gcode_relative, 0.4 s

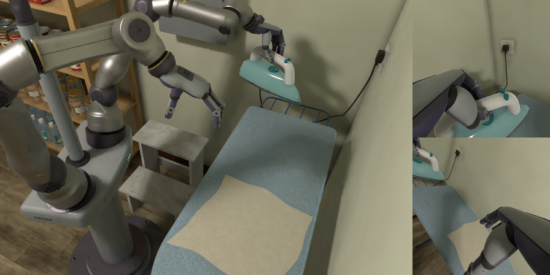R 446 -128 1188, 0 0 -100, 100 5 0, 106, tips 16 -12 136, 28 115 137, 6 116 138, -18 116 134. L 671 349 1130, 35 -23 -91, -69 -72 -8, 21, tips 16 -29 137, 24 -67 139, 5 -66 137, -13 -62 134. Camera 564 -734 1670, -10 74 -67, 99 15 2

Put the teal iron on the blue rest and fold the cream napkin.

T2 G91 G1 X18.4 Y59.5 Z-19.5 A0.0 B0.0 C15.0 S6.1
